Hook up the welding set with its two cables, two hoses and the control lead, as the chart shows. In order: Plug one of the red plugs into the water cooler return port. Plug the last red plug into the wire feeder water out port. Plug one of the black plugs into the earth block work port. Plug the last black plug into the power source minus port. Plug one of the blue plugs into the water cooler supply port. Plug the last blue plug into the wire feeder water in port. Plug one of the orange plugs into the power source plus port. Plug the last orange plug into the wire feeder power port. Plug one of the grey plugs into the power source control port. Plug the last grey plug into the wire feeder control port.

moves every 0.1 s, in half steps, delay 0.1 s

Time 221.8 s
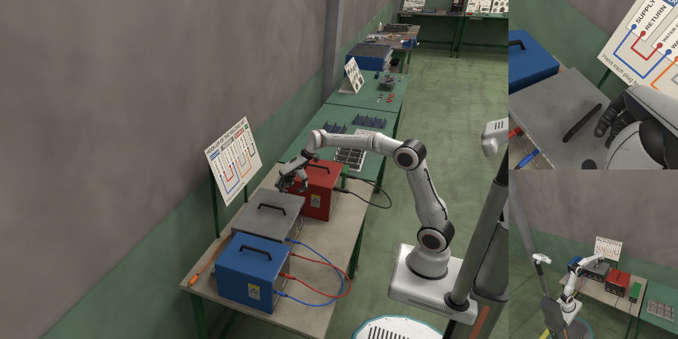C532 R539757613509598484401510505023t523536655i524598657m509562606r486557594l470555585e647677559

R489490519498480499500
R492494514498486499500
R495496506498490499500
R501498503
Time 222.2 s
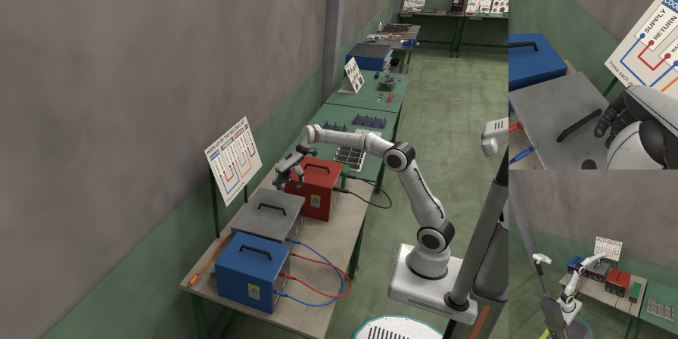C532 R537756617512598485401510491023t523536655i524598657m509562606r486557594l470555585e640683566

hold
R503498499
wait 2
B500502499
B499508498
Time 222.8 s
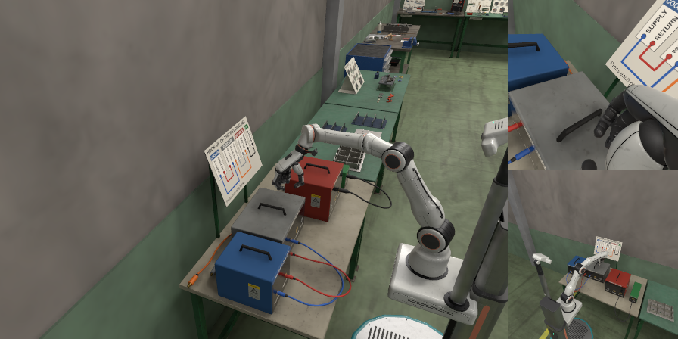C532 R537756618512598484401511490023t523536655i524598657m509562606r486557594l470555585e639684567

B497515496
B496521494
B496527491
R501498498 B495533490
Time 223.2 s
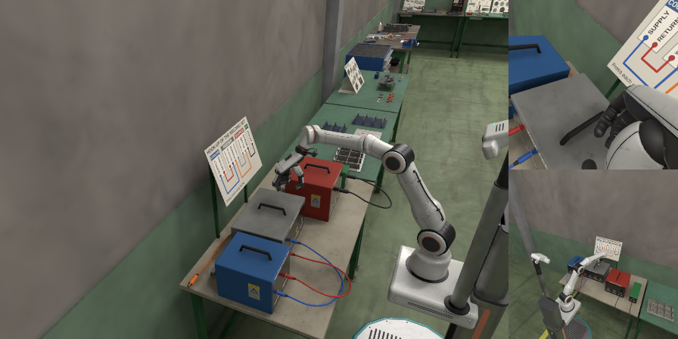C532 R536756614512598484401511491023t523536655i524598657m509562606r486557594l470555585e638684562

B493539488
B492544486
B492549485
B492554484
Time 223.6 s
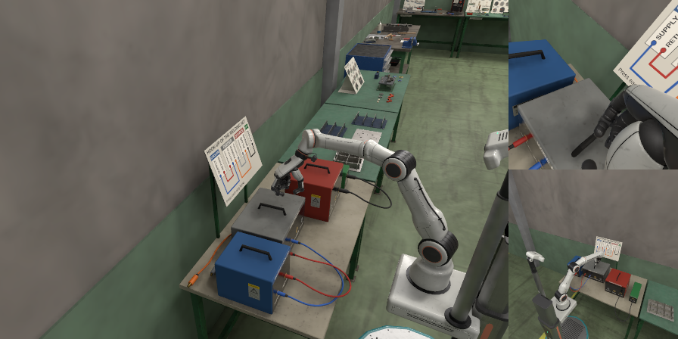C532 R535756604511598483401511494023t523536655i524598657m509562606r486557594l470555585e634684549

B491558482
B490562481
B490565480
B490568479
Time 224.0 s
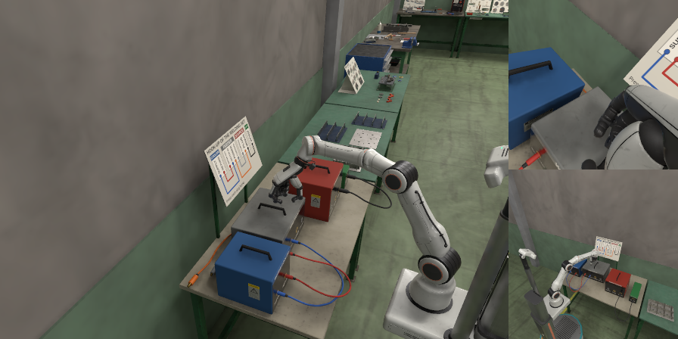C532 R531756588510598483401511500023t523536655i524598657m509562606r486557594l470555585e628684528

B489570478
B489572478
B489572478
B489572478
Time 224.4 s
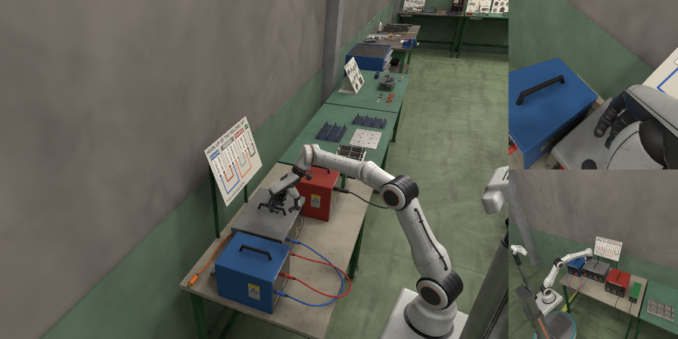C532 R526756569509598482401511506023t523536655i524598657m509562606r486557594l470555585e619684503

B489572477
B489571478
B489570479
B489568479
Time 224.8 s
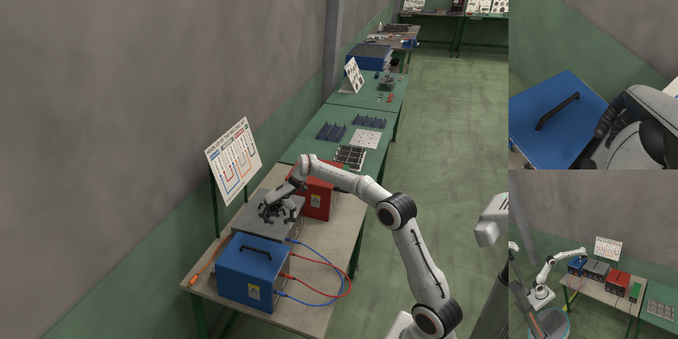C532 R520756550508598482401511513023t523536655i524598657m509562606r486557594l470555585e607684478

B490565480
B490561481
B491558482
B492553484
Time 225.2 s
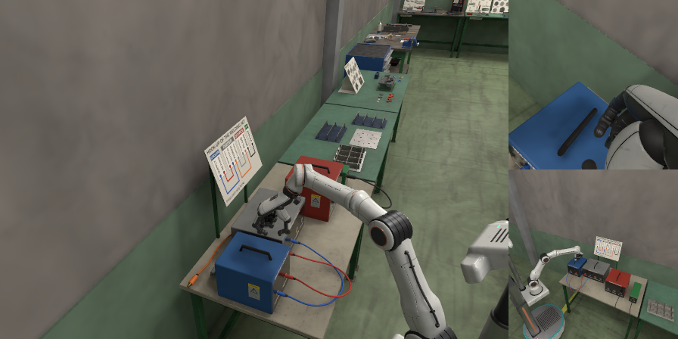C532 R512756533507598481402511519023t523536655i524598657m509562606r486557594l470555585e596684455

B492549485
B493544486
B494538488
B494532490
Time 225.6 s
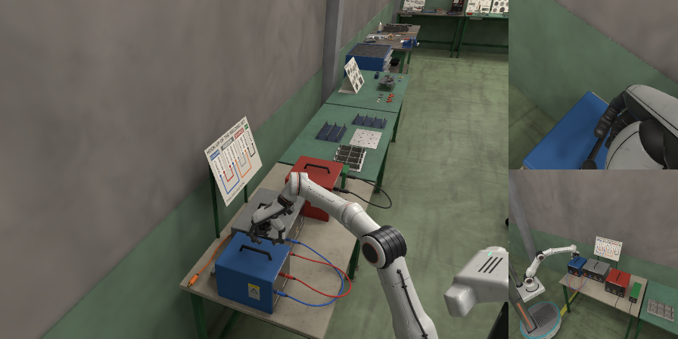C532 R506756520506598481403511523023t523536655i524598657m509562606r486557594l470555585e586684439

B495527492
B497521494
B498514496
B499507498
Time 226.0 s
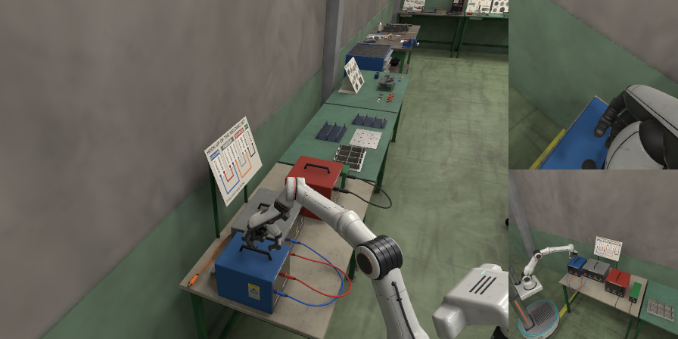C532 R503755513506598481404511526023t523536655i524598657m509562606r486557594l470555585e580684430

B501503498
B505506497
B512514494
B519522491
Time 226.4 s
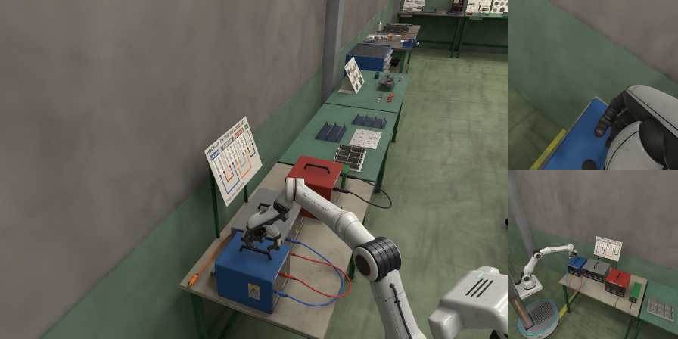C532 R502755513505598481404510527023t523536655i524598657m509562606r486557594l470555585e578684429

B525529488
B530535485
B535540482
B539545480
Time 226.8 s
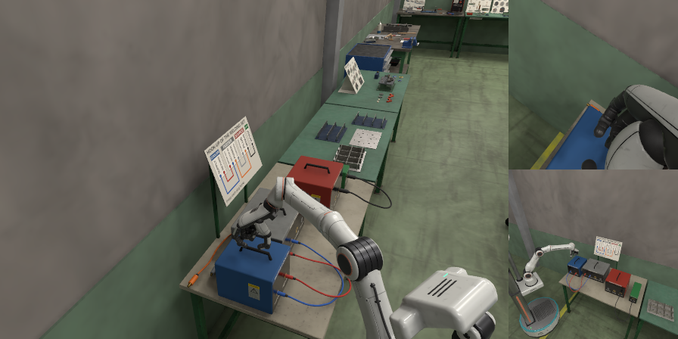C532 R491756517505598481405510530023t523536655i524598657m509562606r486557594l470555585e565684430

B542548479
B544551478
B545552478
B545551477
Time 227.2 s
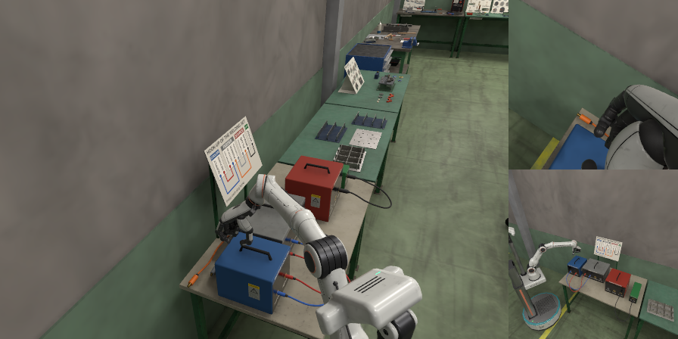C532 R473756524504598480407510536023t523536655i524598657m509562606r486557594l470555585e541684432

B545551477
B543549479
B540546480
B537542482
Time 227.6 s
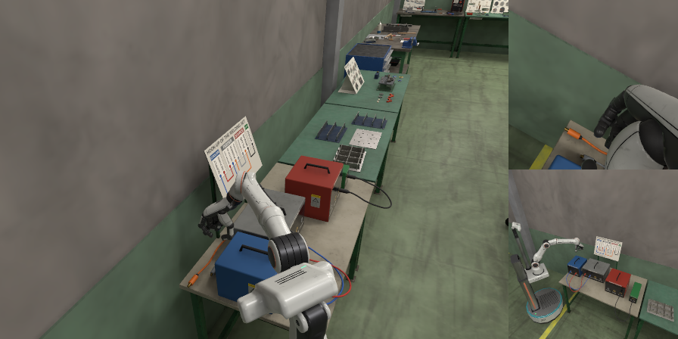C532 R454756532502598480410511542023t523536655i524598657m509562606r486557594l470555585e516684437

B532536484
B526530486
B520524489
B514517493
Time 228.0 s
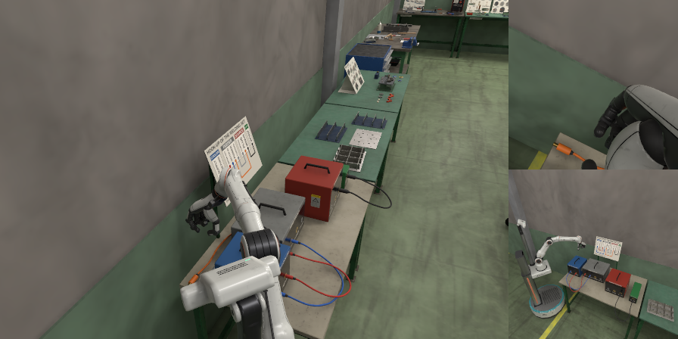C532 R441756540502598480412511546023t523536655i524598657m509562606r486557594l470555585e498684441

B508509496
hold
hold
hold
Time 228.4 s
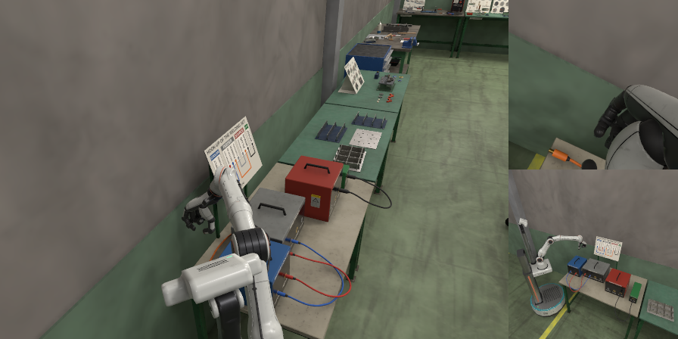C532 R437756542501598480413511548023t523536655i524598657m509562606r486557594l470555585e493684442

hold
hold
hold
hold
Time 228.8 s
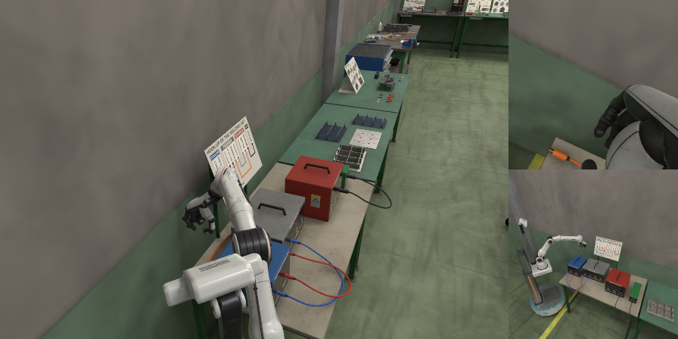C532 R437756542501598480413511548023t523536655i524598657m509562606r486557594l470555585e493684443

R498506499
R495518502
R489534506
R485546509501500503500
R477562512
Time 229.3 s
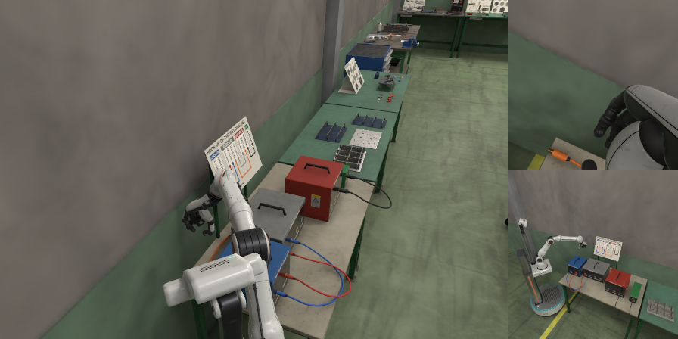C532 R436760543501598480413511548023t523536655i524598657m509562606r486557594l470555585e492685444

R474576515503500503500
R471586516
R473592516503500503500
R476596514
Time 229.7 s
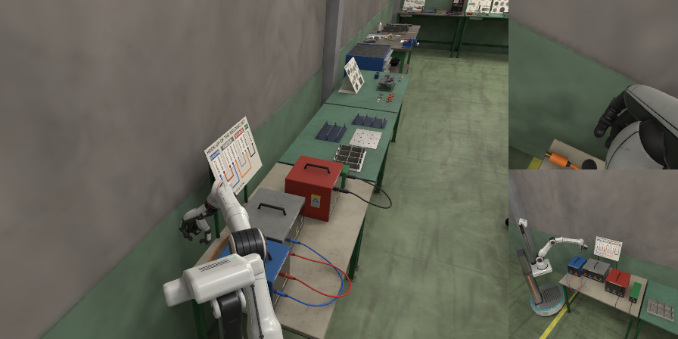C532 R430776546500598480412509547023t523536655i524598657m509562606r486557594l470555585e490690449

R482598512504500502500
R489600506
R495600502504500502500
R500590500
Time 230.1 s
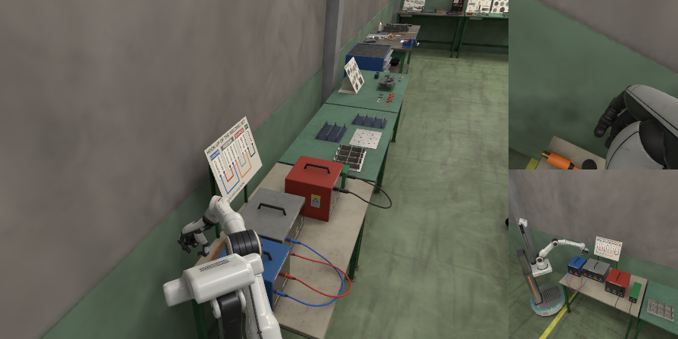C532 R426797549499598481412509547023t523536655i524598657m509562606r486557594l470555585e486698456

R503578499
R504564500
R504548500
R503528499
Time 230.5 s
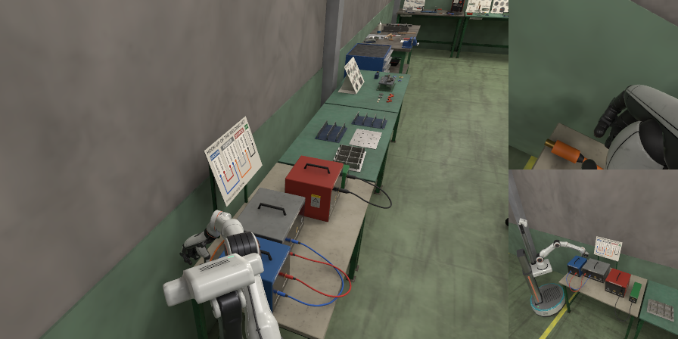C532 R426815549499598481412508547023t523536655i524598657m509562606r486557594l470555585e485704461

R501512498
R501504498
hold
hold
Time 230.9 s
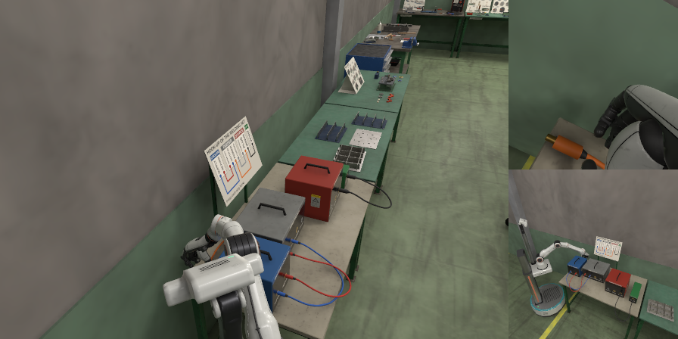C532 R426819549498598482412507547023t523536655i524598657m509562606r486557594l470555585e485705462

hold
R500498496
R499502493500502500500
R498504490
R497504492500502500500
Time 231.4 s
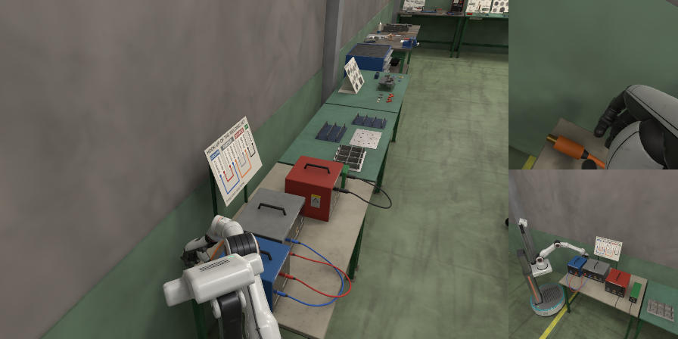C532 R426820548498598482412507548023t523536655i524598657m509562606r486557594l470555585e485705462

R497504492500504500500
R498506490
R498506490500502500500
R497504492500502500500
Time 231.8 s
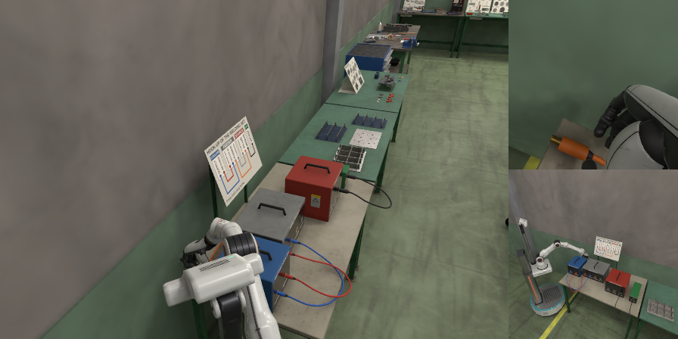C532 R425822547498598482413508549023t523536655i524598657m509562606r486557594l470555585e484704461

R498506495500502500500
R498508495
R500510496
R500508496
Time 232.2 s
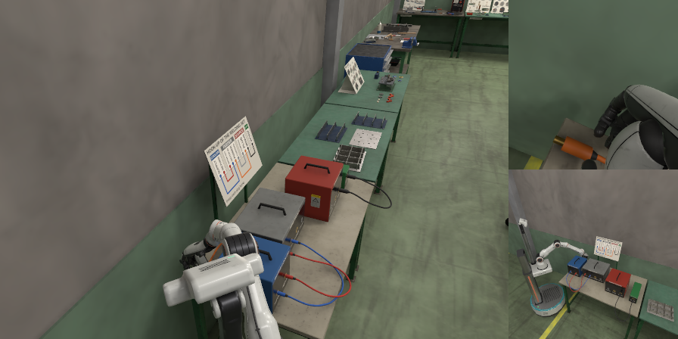C532 R424823546498598482414508550023t523536655i524598657m509562606r486557594l470555585e484704461

R502508496
R501508498
R501510498
R500510500
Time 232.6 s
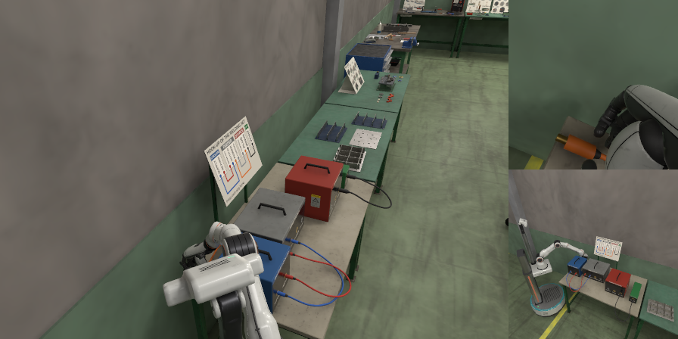C532 R424826545498598481414508550023t523536655i524598657m509562606r486557594l470555585e483705461

R501510498
R501508498
R501508498
R501508498
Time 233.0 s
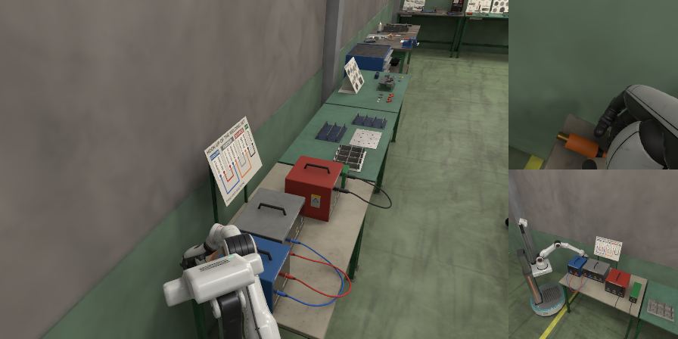C532 R424828545498598481414508550023t523536655i524598657m509562606r486557594l470555585e483706462

R501508498
R501510498
R503510499
R503510499
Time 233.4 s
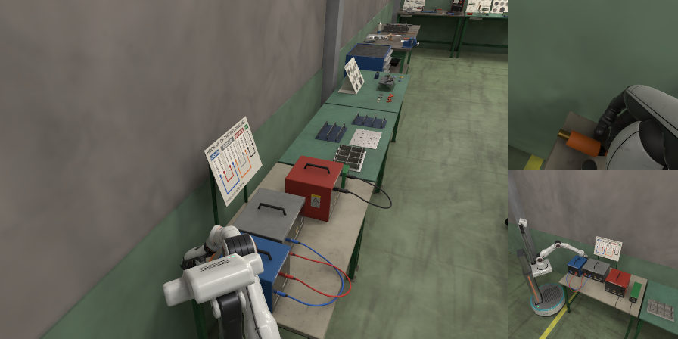C532 R424830545498598482414508550023t523536655i524598657m509562606r486557594l470555585e483708463

R503512499
R501498498500500500500
R503496497
hold
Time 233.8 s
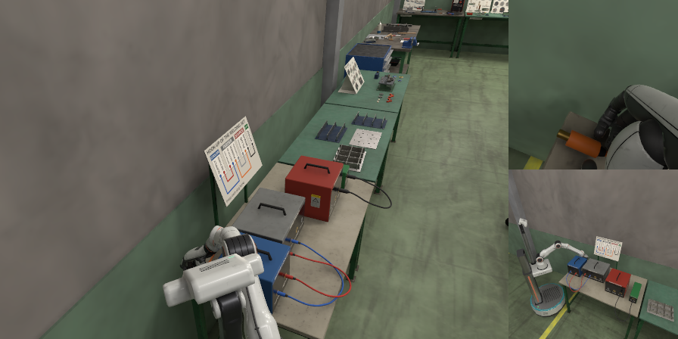C532 R424831546497598482414507550022t523536655i524596656m509562606r486557594l470555585e483708463

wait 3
Rt500503500i500499500
Rt501506500i501495500
R502500496
Ri501495500
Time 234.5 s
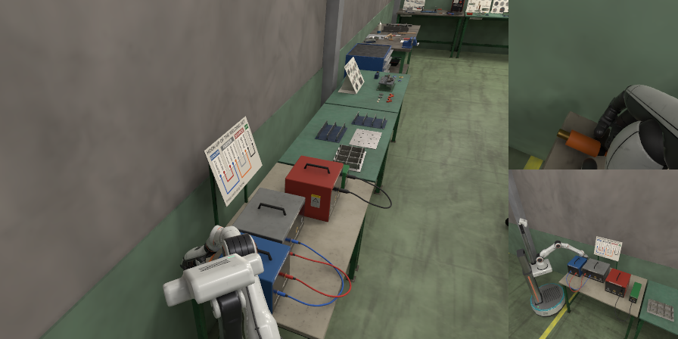C532 R424830546498598482414507550019t524539655i524596656m509562606r486557594l470555585e483708463

Ri500495500
Rt500501500i500495500
Rt500502500i500495500
Rt500503500i501495500
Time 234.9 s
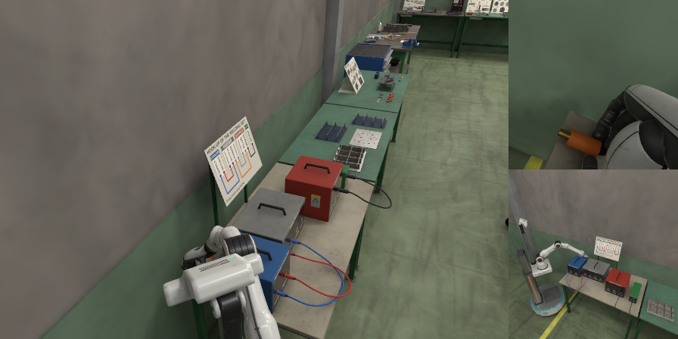C532 R424831545498598482414507550012t524542655i525589656m509562606r486557594l470555585e483708463

Rt500504500i501495500
Rt500500499i500501500
Rt500505497i500495497m500500499r500501499l500500499
Rt501513494i502488494m500499495r500501496l501500496
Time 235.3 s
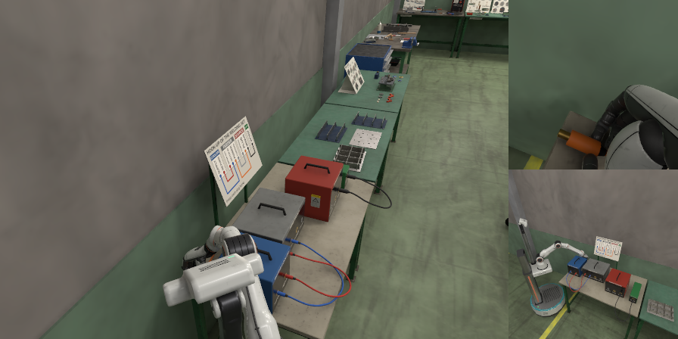C532 R424831545498598482414507550009t524544655i525586657m509562606r486557594l470555585e483708463

Rt502520491i504481490r500500496
Rm500500495r500500496l501501496
R503498499t502520491i503481490m500500495r500500496l501501496
R503494499t503520492r500501496
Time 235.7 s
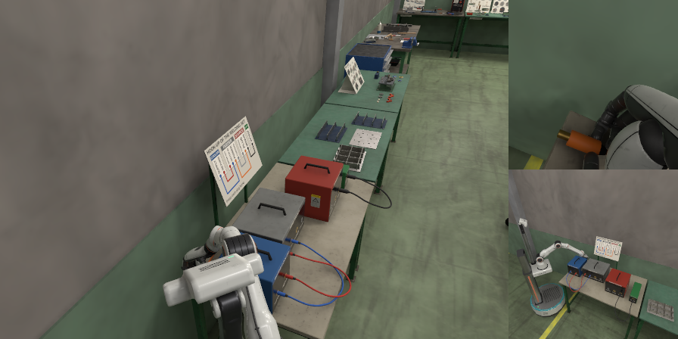C532 R424831545498598482414507550005t524546653i527584655m509561600r486557589l470555581e483708463

R502488501497500501500m500500496r500501496l501501497
R502476501494500504500m500500496r500501496l500501497
R502468501491500505500
R502460501490500507500m500500496r500501496l500501497
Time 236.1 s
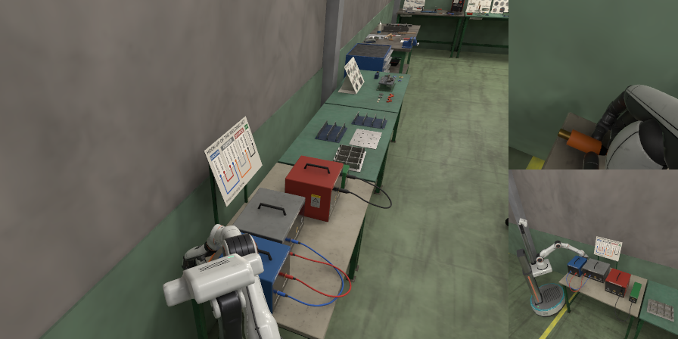C532 R424829545497598480414507550005t524546654i525585656m509562595r486558584l470557576e483708463

R502456501489500506500
R504460500489500506500m500501497r499502498l500501498
R502468501491500505500
R503480499494500504500m500502498r499502499l500501499
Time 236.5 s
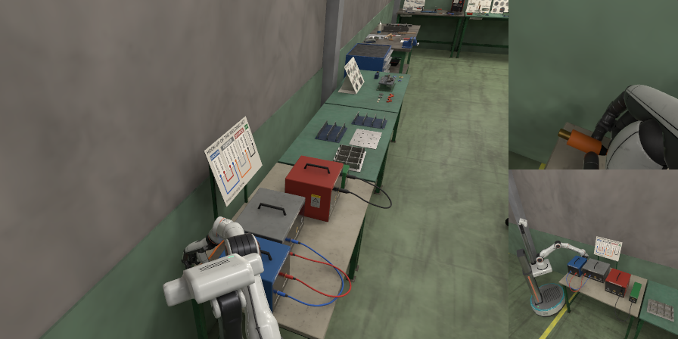C532 R425820546492596473414507550005t524546654i525585656m509562590r486559581l469558573e485707463

hold
R501498498
hold
hold
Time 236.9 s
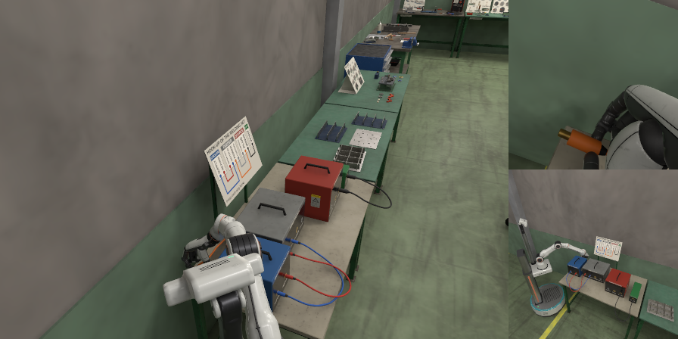C532 R425818546491595470413507550006t524546654i525585656m509564589r485560580l469559572e486708464

hold
R501492498497500501500
R501486498494500504500
R503478499492502507500
R503472497490502509500
